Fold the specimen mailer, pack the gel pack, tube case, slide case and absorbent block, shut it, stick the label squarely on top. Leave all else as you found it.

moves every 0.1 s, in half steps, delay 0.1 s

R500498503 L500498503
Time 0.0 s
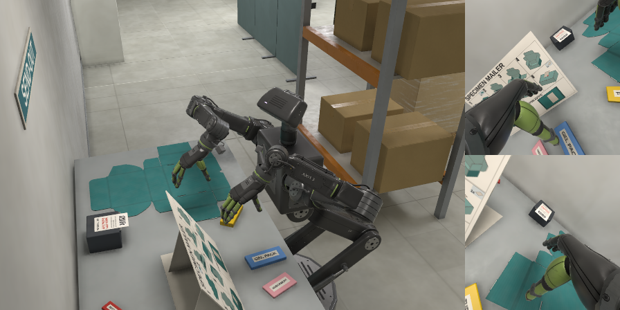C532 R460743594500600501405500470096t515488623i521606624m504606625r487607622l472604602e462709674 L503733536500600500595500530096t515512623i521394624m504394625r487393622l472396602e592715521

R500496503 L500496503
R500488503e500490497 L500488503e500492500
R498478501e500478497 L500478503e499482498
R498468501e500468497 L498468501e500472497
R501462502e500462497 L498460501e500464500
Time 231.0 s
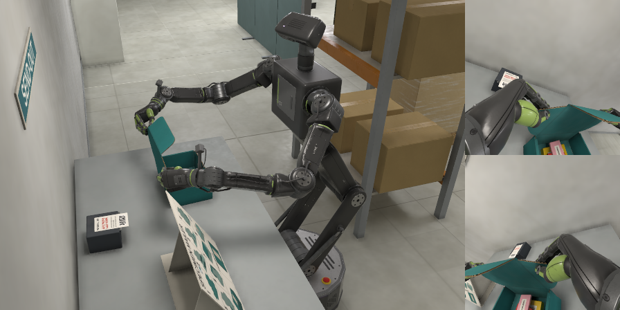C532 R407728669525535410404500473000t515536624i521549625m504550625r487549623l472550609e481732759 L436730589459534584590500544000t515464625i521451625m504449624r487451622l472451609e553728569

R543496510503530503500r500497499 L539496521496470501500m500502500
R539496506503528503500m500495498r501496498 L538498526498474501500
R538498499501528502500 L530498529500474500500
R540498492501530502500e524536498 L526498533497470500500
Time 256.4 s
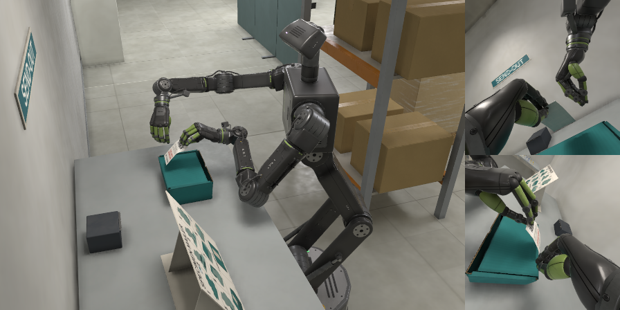C532 R428739661504599488496488401000t515544623i521551626m504549624r487551622l473553609e487706728 L446733646414546478545589511000t514459623i520449625m504448625r488451621l473451609e516752587

R512510468 L504536502
L504534502e506506498
L507534502e506506498
L514532504502500499500e511508501
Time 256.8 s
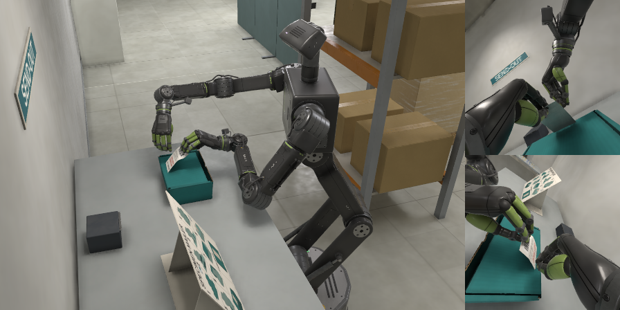C532 R430743653504599487497487401000t515544623i521551626m504549624r487551622l473553609e487709725 L446742646414546478545589511000t514459623i520449625m504448625r488451621l473451609e518754586

L520528504
R507502486497498500500t502513495i499490496m500497499l500501500 L522526505
R515518453487490498500t501506498i499496498m500501500r500503500l500504500 L520524504
R523532428482486497500t500494501i500506500m500509501r500509500l498509500 L515522503
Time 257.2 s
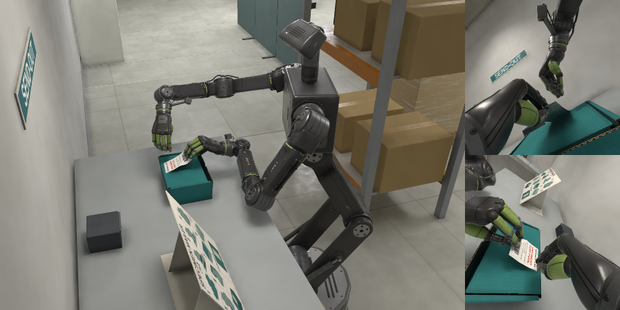C532 R430743652504599486498486401000t515544623i521551626m504549624r487551622l473553609e487709724 L450749647414547478545588512000t514459623i520449625m504448625r488451621l473451609e521756586

R522544431482486497500t500488501i500510500m500509501l500508500e504530452 L513522502
R516548452486490499500i500509500m500510500r500508500l500506500e504524462 L511518501
R509544477m500506500l501505500 L507508502
R506532495
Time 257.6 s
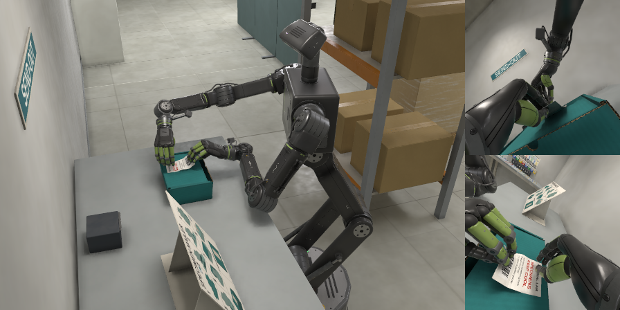C532 R434752638508596474507474404009t515535624i521560626m504559625r487560622l472562609e488716715 L452754648414547478545588512000t514459623i520449625m504448625r488451621l473451609e524758587

R504516502r500501500
Rt500497501 Lt501489496m501506497
hold
Rt500494502
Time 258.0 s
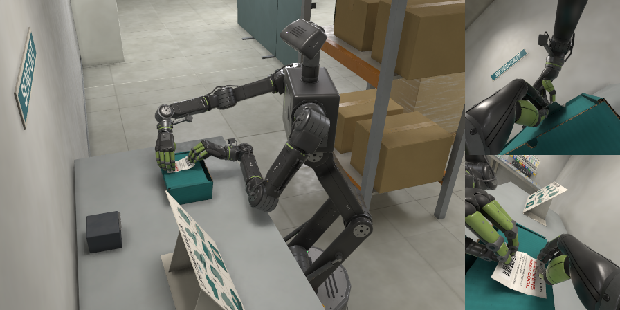C532 R434755637508596473507473404011t515535623i521562626m504562625r487562622l473565609e488717714 L452754648414547478545588512000t514459623i520449625m504448625r488451621l473451609e524758587

Rt500493502 Lt500493498i500506498m500503499
Lt500499500i500501500m500501500
Rt499492502 Lt500502500i500498500m500498500r500498500l500498500
Rt499492502 Lt500504500i500496500m500496500r500496500l500496500
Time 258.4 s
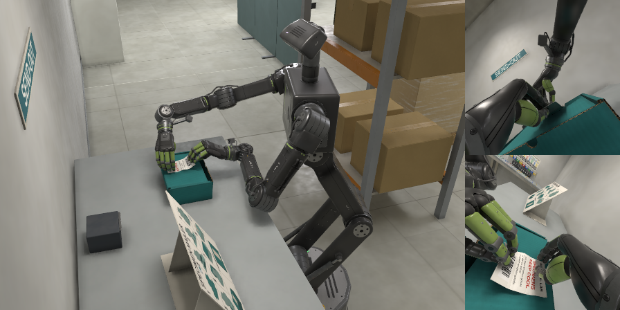C532 R434755637508596473507473404012t516535624i521562626m504562625r487562622l473565609e488717714 L452754648414547478545588512000t514460623i521448625m504448625r488451621l473451609e524758587

Rt499491502 Lt500508500i500487501m500490500r500488500l500491500
Rt499490502 Lt500511500i500489500m500490500r500488501l499487500
Lt501512500r499490501l500491500
Rt499490502 Lt501510500l500493500
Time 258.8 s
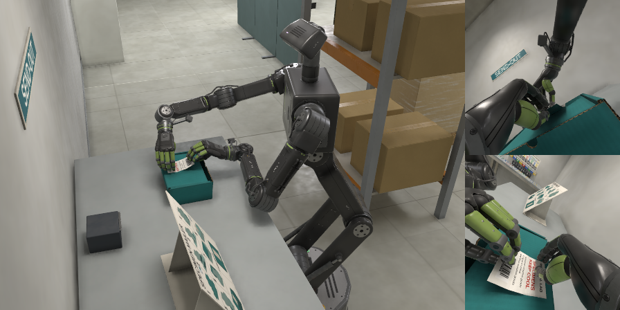C532 R434755637508596473507473404013t515534624i521562626m504562625r487562622l473565610e488717714 L452754648414547478545588512013t514467624i521438626m504439625r488441621l472442609e524758587

Rt499489502 Lt501506501l500495500
Lt501503501
Rt499489502 Lt501501501l500498500
Rt499489502 Lt501499500
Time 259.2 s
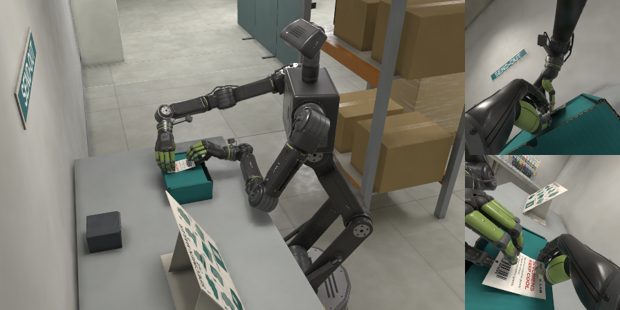C532 R434755637508596473507473404013t515533624i521562626m504562625r487562622l473565609e488717714 L452754648414547478545588512025t515477624i521436625m504436625r487436622l472434609e524758587

Rt499488502 Lt501498500
Lt501497500
Lt501497500
Lt501497500
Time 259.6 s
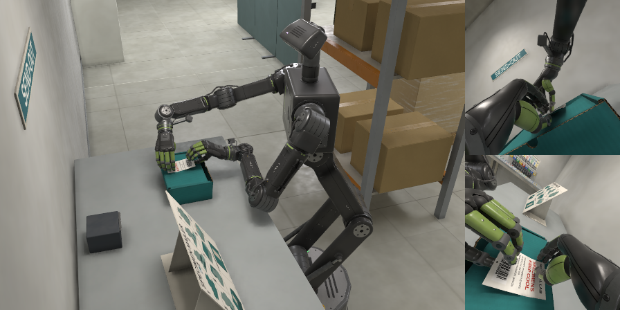C532 R434755637508596473507473404014t515533624i521562626m504562625r487562622l473565609e488717714 L453754648414547478545588512024t515475624i521436625m504436625r487436622l472433609e524758587

Rt498488502
Lt500498500
Rt498487503
hold
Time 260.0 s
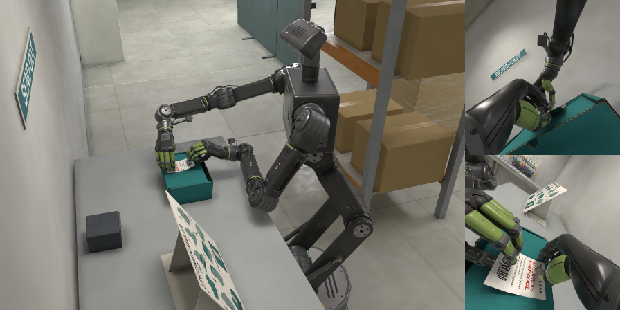C532 R435755637508596473507473404014t515532624i521562626m504562625r487562622l473565609e488717714 L453754648414547478545588512021t515472624i521436625m504436625r487436622l472433609e524758587

L504498502
L510498502
L524496506
Rt498487501 L546490513
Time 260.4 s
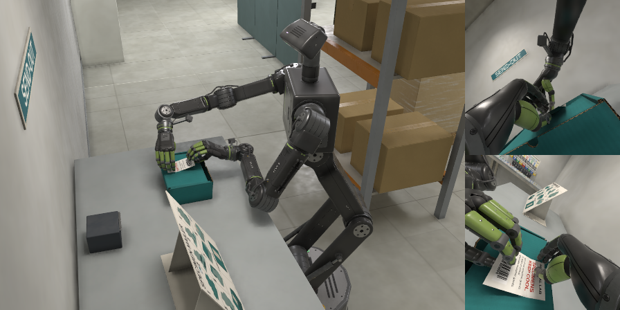C532 R435754637508596473507472404015t515532625i521562626m504562625r487562622l473565609e488717714 L453754648414547478545588512020t515472625i521436625m504436625r487436622l472433609e524758587

L565486521e515512514
Rt495488501 L567492519t500499500e514512517
L560502517t500498500r500502500l500503500e527518516
L556514516t500493498i500503499m500501500e548528519
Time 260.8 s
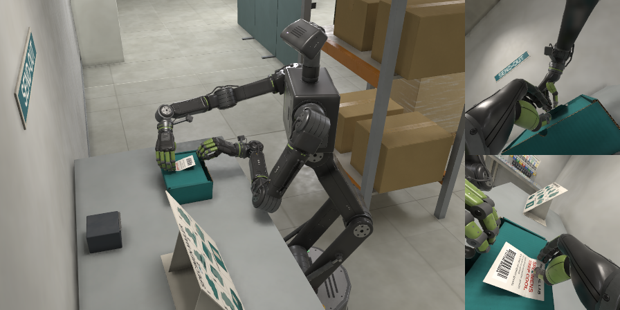C532 R435754637508596473507473404016t516531624i521562626m504562625r487562622l473565609e488717714 L465752652414547478545588512020t515471624i521436625m504436625r487436622l472433609e527761589

L546530513500498497500t500495500i500505500m500504500r500505500l500505500e550526518
L528546508502496493500t500496500i500504500r500505500l500505500e535516513
Rt495488501 L508552501502496487500i500503501m500504501r500505500l500505500
L489552496503496485500t500497500i500504500m500504500r500505500l500505500
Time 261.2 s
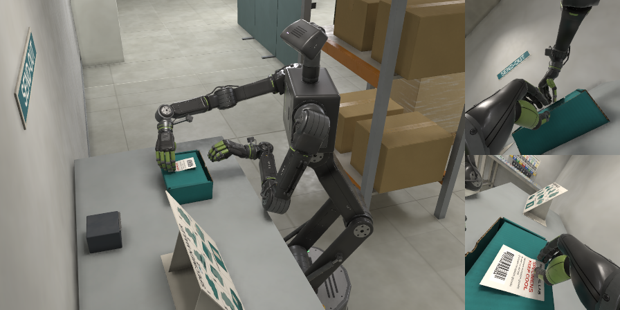C532 R435754637508596473507473404016t516531624i521562626m504562625r487562622l473565609e488717714 L474759654416549477547587513011t515466624i521440625m504439625r487441622l472439609e536765593

L477544491504496486500t500496500i500505500m500505500r500505500l500505500
L470524489503498492500i500506500m500506500r500505500l500505500
L474508491t500496500i500505500m500505500r500504500l500504500
L485500495t500496500i500505500m500505500
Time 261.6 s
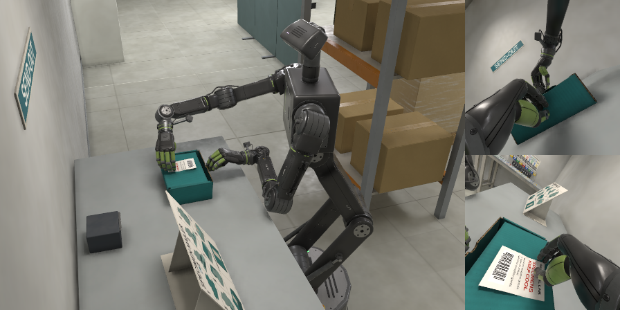C532 R435754637508596473507473404016t516531624i521562626m504562625r487562622l473565609e488717713 L470768653421557477555582516002t515462624i521445626m504445625r487447622l472445609e538766593

Lt500496500
Rt496489502 Lt500498499i500503499m500499501
Lt500491497i500505498m500501500
Lt501486495i500508497m500502499
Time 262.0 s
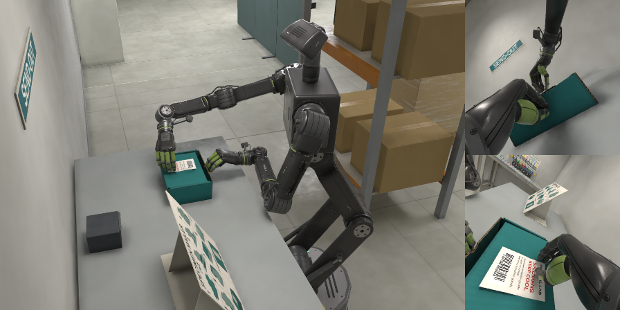C532 R435754637508596473507473404016t515531624i521562626m504562625r487562622l473565609e488717713 L469768652421557477555582516000t515460625i521449626m504451625r487449622l472447609e537766593

R505512506 Lt502482493i499510496m500503498
R519512510
R531512515 L500498500m500502499
R538512517t501488503
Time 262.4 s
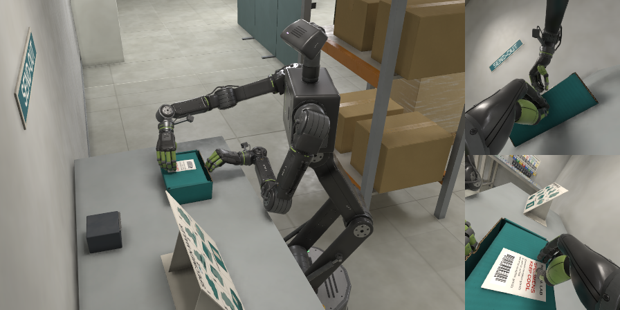C532 R436754637507596473507473404015t510532624i521562626m504562625r487562622l473565609e488718716 L469768652421557477555582516000t515457624i521449626m504453624r487449622l472447609e537766593

R543512516t504488503
R543512516502502499500t507489503
R544514515t509490502
R541514515t511490502 L499498498
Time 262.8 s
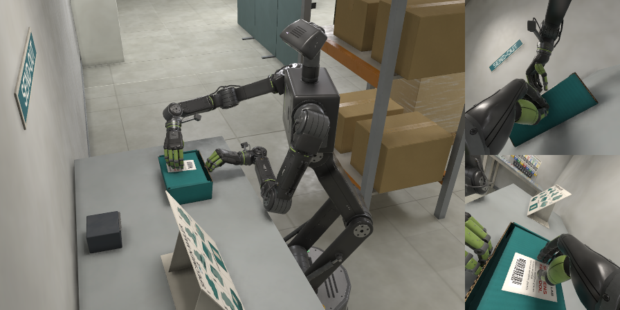C532 R444754640506596473507473404017t507530624i521562626m504562625r487562622l473565609e491722725 L469768652421557477555582516000t515457624i521449626m504452624r487449622l472447609e537766593

R541512515t510492502
R541510515t509493501e516510537
R535506513500502497500e513506531
R515494511t505494501e506498516
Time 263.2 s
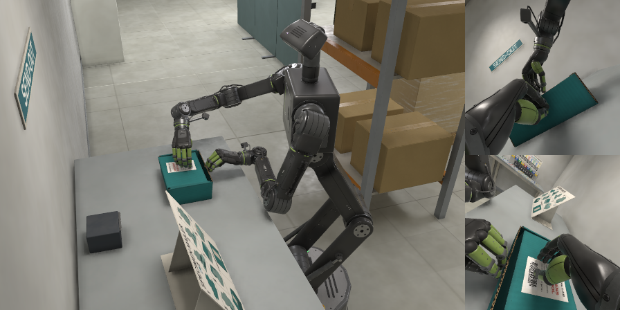C532 R451755643506596473506473404019t516528625i521562626m504562625r487562622l473565609e494724733 L469768652421557477555582516000t515457624i521449626m504452624r487449622l472447609e537766593

R482484507t502496501e492488494
R440484504t498502500
R415490499t496507499
R411492497t496507498
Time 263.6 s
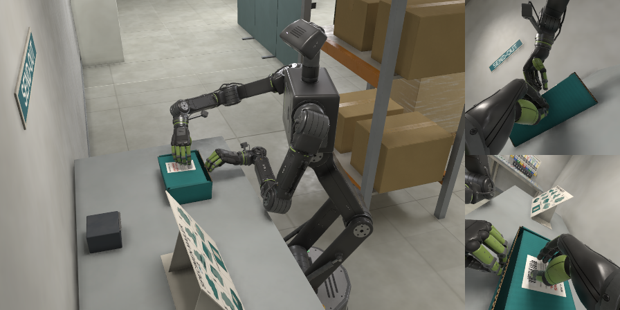C532 R447753645508596473505473404023t520524626i521562626m504562625r487562622l473565609e493722732 L468768653421557477555582516000t515457623i521449626m504452624r487449622l472447609e537766593

R422496498t497505499
R451502498
R480510498501500502500t499501500
R497512500
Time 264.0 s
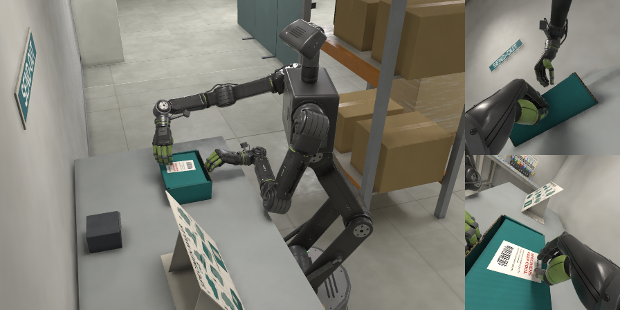C532 R430753644508596473505472404016t515531625i521562626m504562625r487562622l473565609e488715716 L468768652421557477555582516000t515457623i521449626m504452624r487449622l472447609e537766593

R504512502
R518508503
R535508507
R545508509
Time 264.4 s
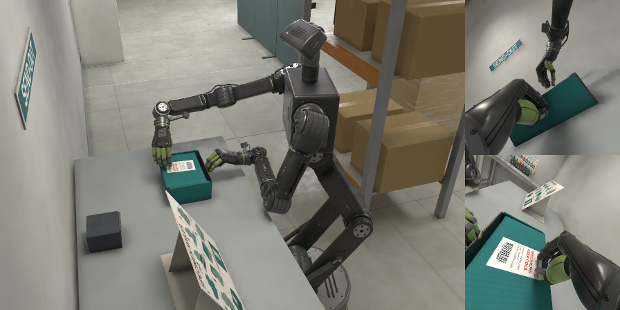C532 R431754644507596473505473404014t514533624i521562626m504562625r487562622l473565609e488716716 L468768652421557477555582516000t515457623i521449626m504452624r487449622l472447609e537766593

R547506512e516520552
R547506512t502496501
R547506512t502495501
R548506509t502494501
